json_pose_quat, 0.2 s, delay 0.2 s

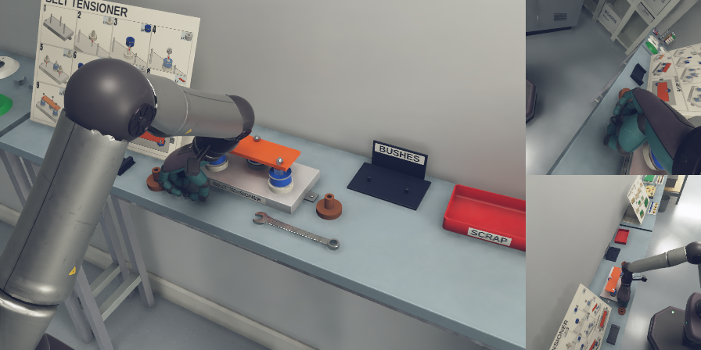R 529 90 876, 0 0 -100, -14 99 0, 10, tips 17 29 107, 18 65 107, 7 43 75, -10 40 66, -21 39 60. Base. Camera -100 -523 1641, 64 43 -64, 52 -85 -6
{"arm": {"position": [0.529, 0.090, 0.876], "rotation": [0.001, -0.070, 0.998, -0.001], "gripper": 0.010, "thumb": [0.017, 0.029, 0.107], "index": [0.018, 0.065, 0.107], "middle": [0.007, 0.043, 0.075], "ring": [-0.010, 0.040, 0.066], "little": [-0.021, 0.039, 0.060]}, "base": [0.000, 0.000, 0.000]}

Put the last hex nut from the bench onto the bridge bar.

{"arm": {"position": [0.529, 0.091, 0.875], "gripper": 0.004, "thumb": [0.017, 0.034, 0.106], "index": [0.018, 0.060, 0.108], "middle": [0.006, 0.044, 0.074], "ring": [-0.010, 0.041, 0.066]}}
